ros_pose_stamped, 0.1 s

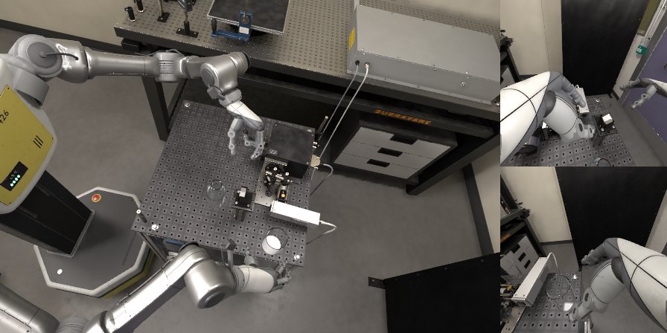R 798 -82 165, 16 64 -75, 97 -25 -1, 95, tips 9 -6 134, 25 103 137, 6 108 135, -11 109 131. L 672 168 278, 3 -65 -76, -100 -3 -1, 24, tips 14 -22 134, 16 -79 135, 7 -47 80, -11 -44 71. Camera 686 -257 961, 1 49 -87, 98 18 12
right_pose: {position: {x: 0.7981, y: -0.0825, z: 0.1647}, orientation: {x: -0.743, y: -0.571, z: -0.274, w: 0.218}}
right_gripper: {position: 0.0950}
right_thumb: {thumb_x: 0.0094, thumb_y: -0.0057, thumb_z: 0.1336}
right_index: {index_x: 0.0245, index_y: 0.1032, index_z: 0.1374}
right_middle: {middle_x: 0.0065, middle_y: 0.1078, middle_z: 0.1353}
right_ring: {ring_x: -0.0113, ring_y: 0.1086, ring_z: 0.1313}
left_pose: {position: {x: 0.6716, y: 0.1683, z: 0.2781}, orientation: {x: 0.673, y: -0.652, z: 0.252, w: 0.240}}
left_gripper: {position: 0.0244}
left_thumb: {thumb_x: 0.0139, thumb_y: -0.0221, thumb_z: 0.1343}
left_index: {index_x: 0.0160, index_y: -0.0786, index_z: 0.1354}
left_middle: {middle_x: 0.0067, middle_y: -0.0469, middle_z: 0.0804}
left_ring: {ring_x: -0.0110, ring_y: -0.0439, ring_z: 0.0713}

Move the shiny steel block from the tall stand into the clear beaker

right_pose: {position: {x: 0.8110, y: -0.0620, z: 0.1322}, orientation: {x: -0.746, y: -0.571, z: -0.273, w: 0.208}}
right_gripper: {position: 0.0951}
right_thumb: {thumb_x: 0.0090, thumb_y: -0.0058, thumb_z: 0.1335}
right_index: {index_x: 0.0253, index_y: 0.1075, index_z: 0.1352}
right_middle: {middle_x: 0.0065, middle_y: 0.1080, middle_z: 0.1353}
right_ring: {ring_x: -0.0114, ring_y: 0.1081, ring_z: 0.1314}
left_pose: {position: {x: 0.6900, y: 0.1337, z: 0.2547}, orientation: {x: 0.664, y: -0.665, z: 0.243, w: 0.242}}
left_gripper: {position: 0.0253}
left_thumb: {thumb_x: 0.0141, thumb_y: -0.0220, thumb_z: 0.1347}
left_index: {index_x: 0.0157, index_y: -0.0794, index_z: 0.1354}
left_middle: {middle_x: 0.0064, middle_y: -0.0469, middle_z: 0.0807}
left_ring: {ring_x: -0.0110, ring_y: -0.0439, ring_z: 0.0715}
